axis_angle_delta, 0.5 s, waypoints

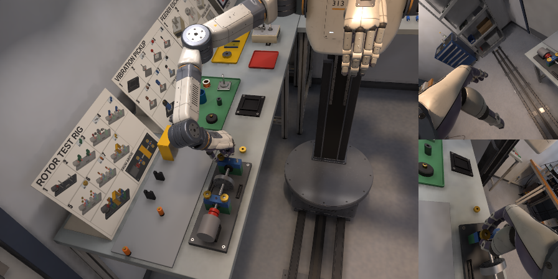R 536 -348 97, 0 0 -100, -79 61 0, 20, tips 15 27 124, 24 62 126, 6 63 125, -10 40 66, -21 39 60. L 508 -7 487, 0 0 -100, -100 0 0, 96, tips 15 12 123, 21 -106 124, 4 -106 125, -13 -107 122, -28 -104 102. Base. Camera 1190 -36 948, -61 -32 -73, -30 94 -16

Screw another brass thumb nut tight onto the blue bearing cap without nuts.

right position: -0.1 0.0 0.0; rotation: 0.00 -0.01 -1.00 51.1; gripper: 0.2; thumb: 0.2 1.8 -0.5; index: -0.2 -0.9 -0.3; middle: 0.0 -1.0 -0.4; ring: 0.0 0.0 -0.3; little: 0.1 0.0 -0.3
left position: 0.0 0.0 0.0
base: 0.1 0.0 0.0
